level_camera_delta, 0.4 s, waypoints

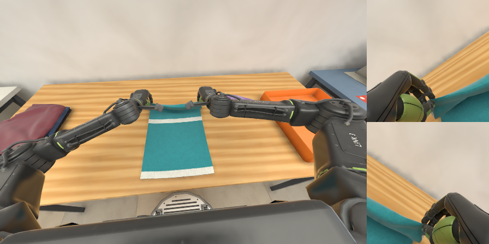R 84 427 465, -10 91 40, -6 -41 91, 0, tips 16 45 121, 20 58 126, 3 57 126, -12 51 122, -28 53 109. L -169 427 446, 4 91 42, 6 42 -91, 0, tips 19 -47 121, 23 -61 126, 4 -55 124, -13 -52 121, -28 -54 110. Base. Head -5 52. Camera 527, 0 79 62, 100 0 0

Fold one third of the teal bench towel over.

R502521458512500501500t503524487i500481492m502491496r500500500l500500500 L502520461513500501501t500477488i496522491m501507497r500501500l500500500 B500500500
